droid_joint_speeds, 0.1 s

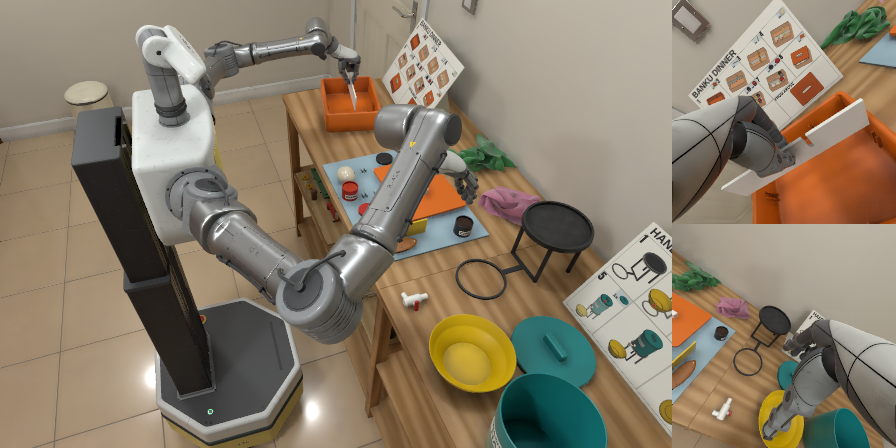R joints 76 89 -42 107 -93 84 -141, 553 -330 1242, 0 0 -100, 100 0 0, 104, tips 9 -10 133, 25 112 135, 7 113 135, -11 113 131. L joints 24 73 -15 92 67 -58 6, 662 597 991, 9 6 -99, -99 13 -8, 0, tips 17 -43 134, 18 -59 136, 7 -48 68, -11 -47 60. Torso joints 735. Base. Camera 144 -972 1919, 20 66 -72, 96 -28 0

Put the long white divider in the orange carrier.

[0.00, 0.01, 0.00, 0.01, 0.00, 0.00, 0.00, 0.00, 0.000, 0.000, 0.000, 0.000, 0.000, 0.000, 0.000, 0.000, 0.000, 0.000, 0.000, 0.000, -0.09, -0.04, 0.01, 0.03, -0.05, 0.09, 0.01, 1.00, 0.000, 0.000, 0.000, 0.000, 0.000, 0.000, 0.000, 0.000, 0.000, 0.000, 0.000, 0.000, 0.000, 0.000, 0.000, 0.00]
